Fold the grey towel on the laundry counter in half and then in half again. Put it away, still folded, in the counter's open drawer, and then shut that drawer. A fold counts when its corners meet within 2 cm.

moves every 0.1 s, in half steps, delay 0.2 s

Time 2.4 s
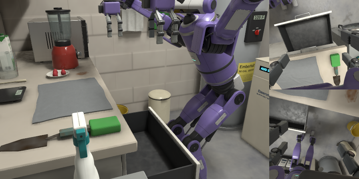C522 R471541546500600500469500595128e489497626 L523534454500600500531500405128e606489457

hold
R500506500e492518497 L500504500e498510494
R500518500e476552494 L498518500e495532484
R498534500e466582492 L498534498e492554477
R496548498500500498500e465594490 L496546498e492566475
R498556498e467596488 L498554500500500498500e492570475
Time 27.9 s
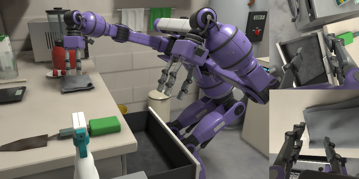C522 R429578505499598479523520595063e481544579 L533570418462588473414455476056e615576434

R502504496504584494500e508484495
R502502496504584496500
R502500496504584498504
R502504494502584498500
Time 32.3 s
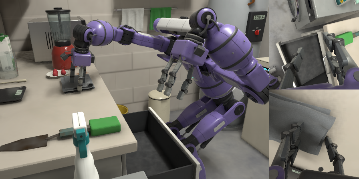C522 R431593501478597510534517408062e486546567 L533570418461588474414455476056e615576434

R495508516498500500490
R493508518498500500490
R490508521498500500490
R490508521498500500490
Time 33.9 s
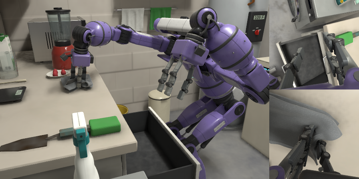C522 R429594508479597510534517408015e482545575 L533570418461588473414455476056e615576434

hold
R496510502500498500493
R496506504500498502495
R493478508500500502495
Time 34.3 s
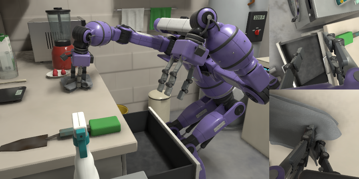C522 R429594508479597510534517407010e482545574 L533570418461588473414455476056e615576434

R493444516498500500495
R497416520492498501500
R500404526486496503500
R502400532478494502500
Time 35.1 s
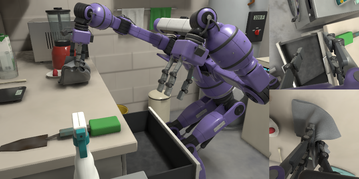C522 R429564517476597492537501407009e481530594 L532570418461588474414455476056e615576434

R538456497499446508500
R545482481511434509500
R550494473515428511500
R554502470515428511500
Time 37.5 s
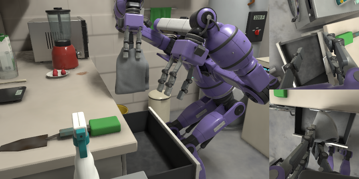C522 R500554483496595470469527591007e488530577 L533570418462588473414455476056e615576434

hold
hold
hold
R500500500
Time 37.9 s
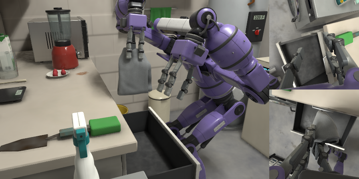C522 R500554483496595470467527590007e488530577 L533570418462588473414455476056e615576434

hold
hold
R507540482498498498500
R512582465498498496500
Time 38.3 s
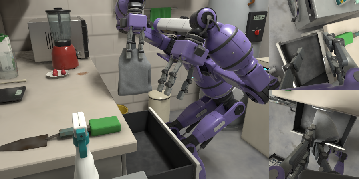C522 R500554483496595470467527591007e488530577 L533570418461588474414455476056e615576434

R515602457498498494500
R515598457498498494500
R517596459498498494500
R517596459496498494500
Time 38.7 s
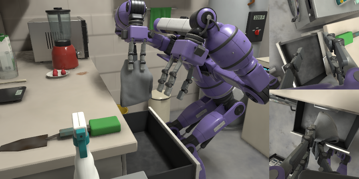C522 R503571476500595469468529590007e485540572 L532570417462588474414455476056e615576434

R515598459496498496500
R515596459496498494500
R515596459496498494500
R515596459496498494500
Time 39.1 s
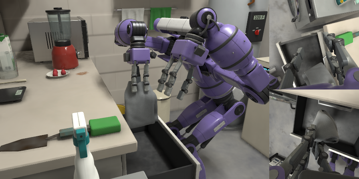C522 R506592467503595468469532590007e485553566 L532570418462588473414455476056e615576434

R515596459496500494500
R515596461496500494500
R515598463496498496500
R512598467496498496500
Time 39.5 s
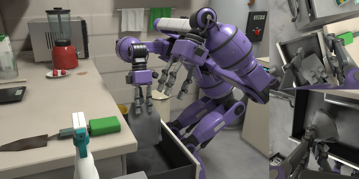C522 R509613458508594466470535589007e487566560 L533570418462588473414455476056e615576434

R505596484498500496500e507552490
R498592504498500496500e495548508
R490582525
R487576543
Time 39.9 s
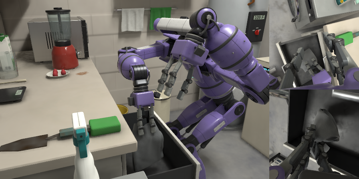C522 R511634453511593466471536589007e488578557 L533570417462588474414455476056e615576434

R482570553502500502500
R482566557508500503500
R482562559510500503500
R480562561512498503500
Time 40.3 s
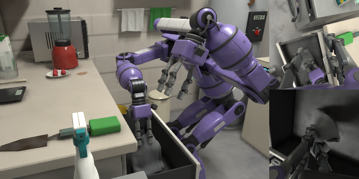C522 R508651462511593466471535589007e484585566 L533570418461588474414455476056e615576434

R480562563512498503500
R480560563512500503500
R482556563512500503500
R482552561512498503500
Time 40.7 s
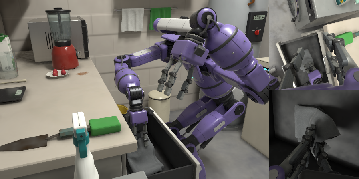C522 R504665475509596474470528591007e480590573 L533570418461588474414455476056e615576434

R482544555
R485536549504500500500
R485530547
R487526545502500500519
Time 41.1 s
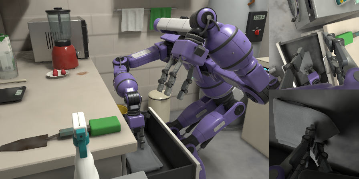C522 R500675488507598480470522593007e477594581 L533570418461588474414455476056e615576434

R487512537
R490498527502500500540
R494494522502500500540
R495494518500500500540
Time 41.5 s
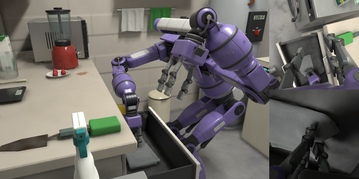C522 R497679496507598480470521593007e475595588 L533570418461588474414455476056e615576434

R495496516500500500540
R495496514500500500540
R497484510502500500529
R498466502
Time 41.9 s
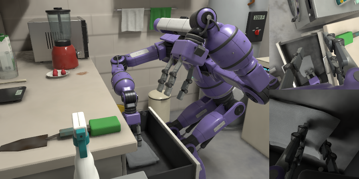C522 R496678500507598480470521593047e474594592 L533570418461588474414455476056e615576434

R501438492500500500500e492458495
R505422486
R505444490
R502480496
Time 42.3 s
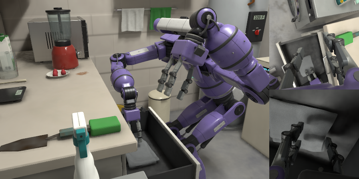C522 R496668500507598480470521593077e472586592 L532570418462588473414455476056e615576434

hold
hold
R511470517486500499479
R522440536472502498460
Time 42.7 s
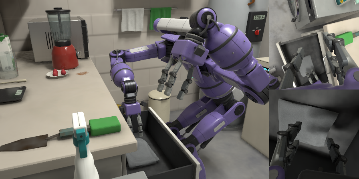C522 R496663499507598480470521593076e472585592 L532570418462588473414455476056e615576434

R527432550466504498460
R532442554466504496460 L500498502
R536450559468502496460
R534458558470502496466
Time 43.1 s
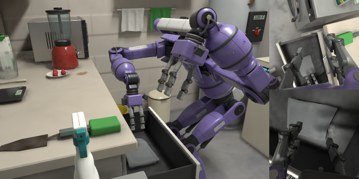C522 R501651507507592461472539588058e469582613 L533570418461588474414455476056e615576434

R521476540480500497500
R509492515
hold
L500502498
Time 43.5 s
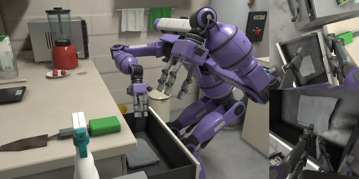C522 R506644517508584446474554580014e471583628 L533569418461588474414455476056e615576434

R500500500
hold
hold
L489542519496518494503e522504504
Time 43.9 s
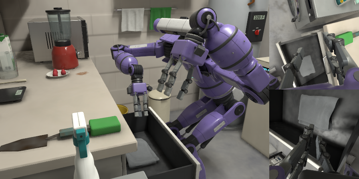C522 R507644517509584446474554580014e471583629 L533570418461588473414455476056e615576434

L479584541495538488504e539502509
L477602548495546486500e537508509
L477600548495548486507
L477600548497548488500
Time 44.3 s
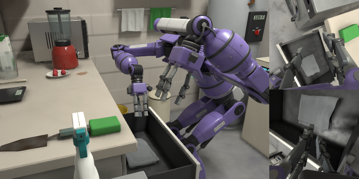C522 R507644517509584446474554580014e471583629 L530581423463590478409460493056e621576435

L476600550497548490500
L479602549497548490500
L479600549497548490504
L476600550499548492500
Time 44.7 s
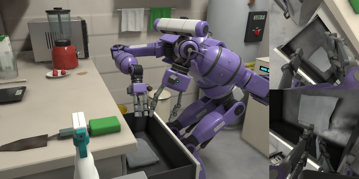C522 R507644517509584446474554580014e471583629 L525603434465593487409470527063e623580436

L476600550498548496500
L477600548498546498500e492490497
Re500496500 L477598548500546498504e482484495
L477598548500546498500
